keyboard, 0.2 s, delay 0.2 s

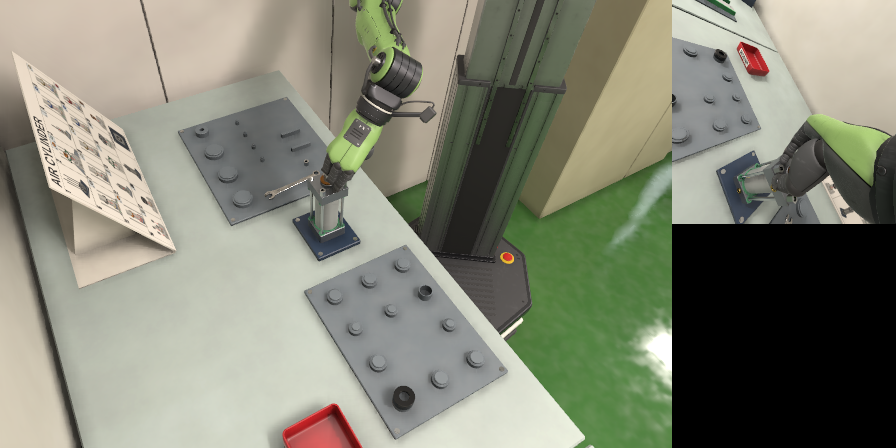R 37 720 704, -18 97 18, -55 5 -83, 9, tips 15 30 125, 15 63 126, 6 44 74, -10 41 66. Base. Camera 881, 2 77 64, 100 -3 0

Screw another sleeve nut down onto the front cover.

> i1 q7 j3 x1
